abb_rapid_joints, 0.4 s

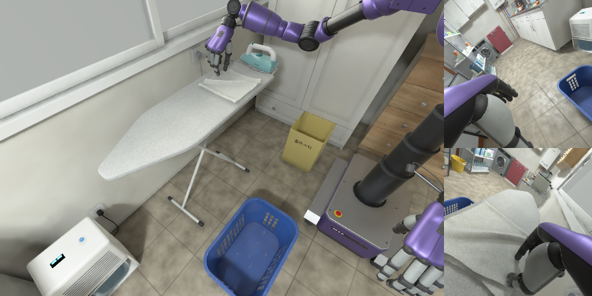R joints -21 42 77 71 66 -90 -64, 212 -1123 911, 0 0 -100, 100 -1 0, 24, tips 26 47 217, 28 118 220, 10 76 130, -17 70 115, -37 68 104. L joints 20 5 -49 100 -10 -85 49, 662 -5 791, 0 0 -100, -100 0 0, 168, tips 26 18 216, 37 -182 218, 7 -183 219, -22 -184 213, -49 -181 180. Torso joints 603. Camera 1195 -330 1591, -51 -42 -75, -62 78 -1
T_ROB_R: MoveAbsJ [-20.6,42.3,77.1,70.8,65.7,-90.2,-63.9], vmax, fine, tool0;
T_ROB_R: g_MoveTo 23.9;
T_ROB_R: Set_thumb [26.5,46.7,217.4];
T_ROB_R: Set_index [27.5,117.8,219.7];
T_ROB_R: Set_middle [10.3,75.9,130.0];
T_ROB_R: Set_ring [-17.1,70.0,115.5];
T_ROB_R: Set_little [-37.1,68.5,104.1];
T_ROB_L: MoveAbsJ [20.4,4.8,-48.5,100.2,-10.2,-84.8,48.8], vmax, fine, tool0;
T_ROB_L: g_MoveTo 168.0;
T_ROB_L: Set_thumb [26.3,18.5,216.2];
T_ROB_L: Set_index [36.9,-182.4,218.3];
T_ROB_L: Set_middle [7.0,-183.0,219.2];
T_ROB_L: Set_ring [-21.9,-183.9,212.8];
T_ROB_L: Set_little [-49.0,-180.8,180.0];
Set_torso [602.9];

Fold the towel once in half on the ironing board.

T_ROB_R: MoveAbsJ [-21.8,41.4,78.9,71.2,65.4,-90.1,-63.6], vmax, fine, tool0;
T_ROB_R: g_MoveTo 24.0;
T_ROB_R: Set_thumb [26.3,46.3,217.4];
T_ROB_R: Set_index [26.0,117.8,219.7];
T_ROB_R: Set_middle [10.6,75.9,130.0];
T_ROB_R: Set_ring [-17.5,70.5,115.2];
T_ROB_R: Set_little [-36.6,68.6,103.7];
T_ROB_L: Set_index [36.9,-182.3,218.3];
T_ROB_L: Set_middle [7.0,-182.9,219.3];
